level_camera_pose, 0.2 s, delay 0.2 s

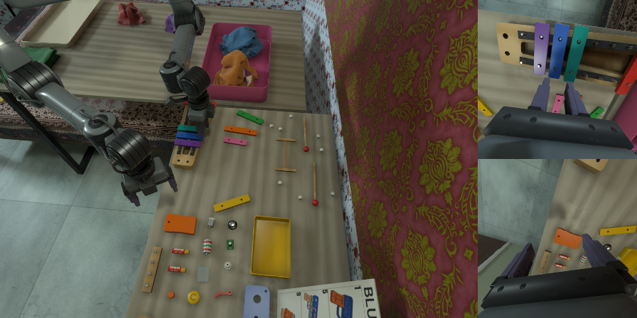R -231 672 331, 0 100 0, 91 0 41, 94. L -127 737 611, 0 100 0, 16 0 99, 31. Base. Camera 1618, 0 84 55, 100 0 0
R442668333500600500591500541094 L468684403500600500516500599031 B500500500

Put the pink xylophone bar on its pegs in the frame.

L487687403500600500520500598031
